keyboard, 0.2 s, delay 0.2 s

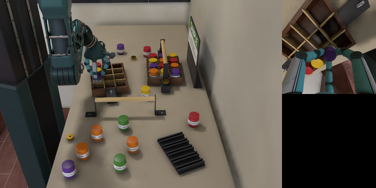R -202 728 1156, 0 100 0, -87 0 -50, 34, tips 0 -24 152, 23 13 152, -22 13 152. Base. Camera 1632, 0 59 81, 100 1 0

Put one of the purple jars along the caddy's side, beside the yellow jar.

> r15 z10 thumb 0 -6 1 index 4 3 1 middle -5 3 1
